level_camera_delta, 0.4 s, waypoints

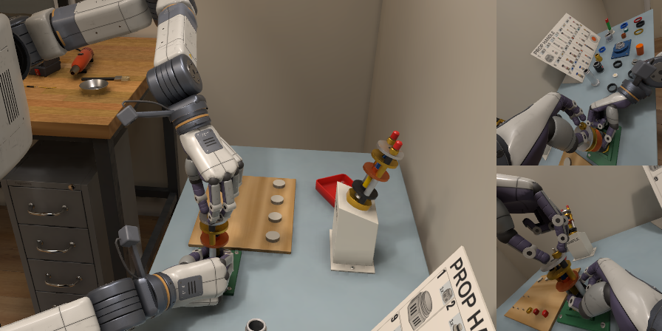R -57 611 745, 15 36 92, 99 -12 -12, 7, tips 22 31 124, 17 63 125, 6 43 72, -10 40 64, -21 39 58. L -61 508 734, 1 100 -1, -64 2 77, 16, tips 15 -31 124, 24 -62 125, 7 -62 125, -10 -41 64, -22 -40 57. Base. Camera 1475, 0 50 87, 100 -1 0

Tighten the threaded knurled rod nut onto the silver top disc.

R500513500499499502501t493499500i498500500m501500499r500500500l500500499 L503501497499405499499t500500500i499501499m500500500r500501502l501500502 B500500500
